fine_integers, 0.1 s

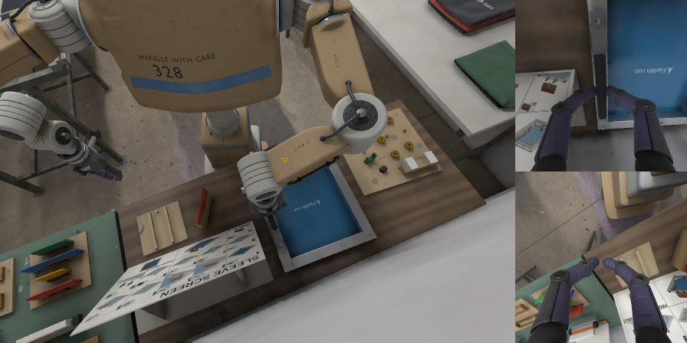R 260 -312 161, 0 0 -100, 20 98 0, 4, tips 0 -11 146, 0 10 146. L 374 154 94, 0 4 -100, -30 95 4, 9, tips 0 14 145, 0 -12 146. Base. Camera 574 165 836, -41 -5 -91, 3 100 -7
25993,-31202,16102,-3225,-31246,15,448,0,-1095,14638,0,1012,14632,37380,15398,9354,-4754,31023,659,949,0,1389,14522,0,-1221,14591,0,0,0

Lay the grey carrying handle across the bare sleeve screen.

25995,-31201,16103,-3226,-31237,23,476,0,-1092,14642,0,1047,14646,37383,15468,8916,-4749,31021,650,0,0,-678,13545,0,1764,12985,-8,19,-1
